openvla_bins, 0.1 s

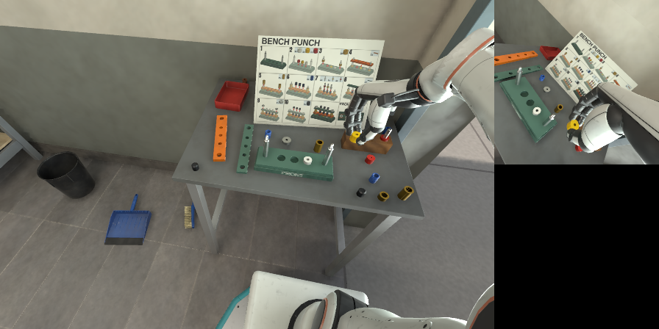R 302 -84 625, 1 63 77, -19 -76 62, 16, tips 22 47 176, 33 85 178, 8 83 178, -14 60 80, -31 59 72. Base. Camera 597, 0 -63 -78

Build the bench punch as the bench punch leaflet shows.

111 126 129 129 131 130 1 128 128 128 128 128 128 128 128 128 128 128 128 128 128 128 128 128 128
